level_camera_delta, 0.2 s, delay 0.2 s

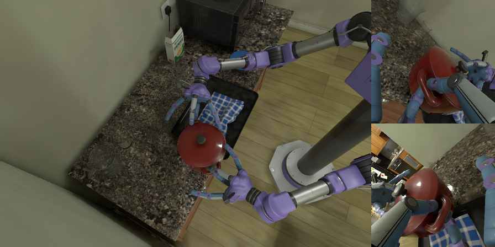R -35 960 511, -24 36 -90, 10 93 34, 14, tips 0 1 172, 116 0 177, -2 35 182, -130 -1 170. L 43 959 292, -75 26 61, -26 -96 10, 4, tips 0 -4 170, 115 0 177, -1 -28 180, -116 1 177. Camera 2029, -6 88 47, 100 6 0

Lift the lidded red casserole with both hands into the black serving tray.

R549496566500507500486t502510493i500500500m497458476r506501504 L524496558502519501496t503496497i501500500m494537477r500499500
